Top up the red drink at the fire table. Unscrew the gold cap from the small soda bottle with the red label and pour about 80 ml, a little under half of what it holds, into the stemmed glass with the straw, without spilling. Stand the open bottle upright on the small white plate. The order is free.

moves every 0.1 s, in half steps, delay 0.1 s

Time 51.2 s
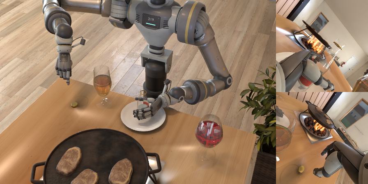C540 R422727544500600500501500400029t512511604i513568605m505536562r492534556l482533550e393683641 L496749525400503508508503600076t513505604i518415605m504417605r490416602l477413586e604765589

Ll500502501
Ll500502501
hold
Ll500502501
hold
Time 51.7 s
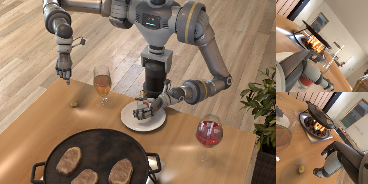C540 R422727544500600500501500400029t512511604i513568605m505536562r492534556l482533550e393683641 L496749525400503508508503600076t512505605i518416605m504417605r490416602l477416588e604765589

hold
hold
hold
hold
hold
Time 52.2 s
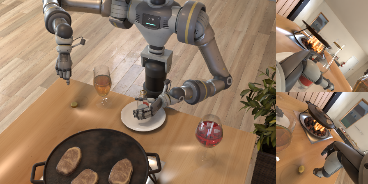C540 R422727544500600500501500400029t512511604i513568605m505536562r492534556l482533550e393683641 L496749525400503508508503600076t512505605i518416605m504417605r490416602l477417588e604765589

hold
hold
L506498500
L514496500
L524492498
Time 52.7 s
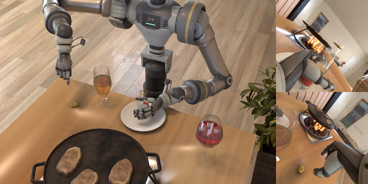C540 R422727544500600500501500400029t512511604i513568605m505536562r492534556l482533550e393683641 L497749525400503508508503600076t512505605i518416605m504417605r490416602l477417588e605764589

L534490496
L544486496
L552480496
L556472496
L558464496
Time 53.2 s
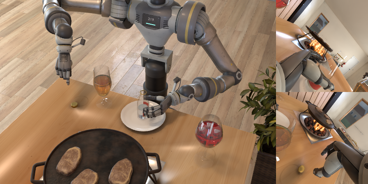C540 R422727544500600500501500400029t512511604i513568605m505536562r492534556l482533550e393683641 L509744524400504508508503600076t512505605i518416605m504417605r490416602l477417588e618755588

L556454496
L552444496
L544442498
L534448498
L524462498
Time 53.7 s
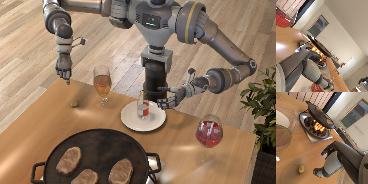C540 R422727544500600500501500400029t512511604i513568605m505536562r492534556l482533550e393683641 L521731523400504508508503600076t512505605i518416605m504417605r490416602l477417588e629743587

L516474498
L510488498
L504496500
hold
hold
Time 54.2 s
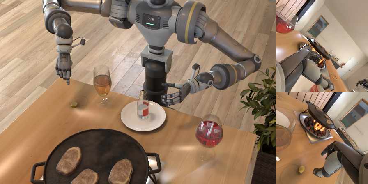C540 R422727544500600500501500400029t512511604i513568605m505536562r492534556l482533550e393683641 L525727523400503508508503600076t512505605i518416605m504417605r490416602l477417588e633737587

hold
hold
hold
hold
hold
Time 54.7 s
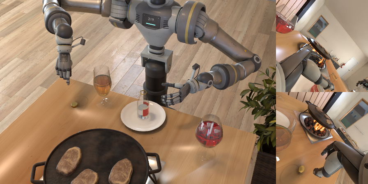C540 R422727544500600500501500400029t512511604i513568605m505536562r492534556l482533550e393683641 L525727523400503508508503600076t512505605i518416605m504417605r490416602l477417588e633737587

hold
hold
hold
hold
hold
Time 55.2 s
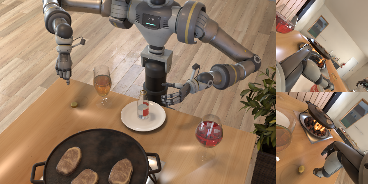C540 R422727544500600500501500400029t512511604i513568605m505536562r492534556l482533550e393683641 L525727523400503508508503600076t512505605i518416605m504417605r490416602l477417588e633737587

hold
hold
hold
hold
hold
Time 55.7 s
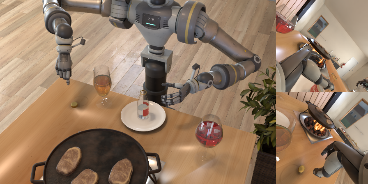C540 R422727544500600500501500400029t512511604i513568605m505536562r492534556l482533550e393683641 L525727523400503508508503600076t512505605i518416605m504417605r490416602l477417588e633737587

done
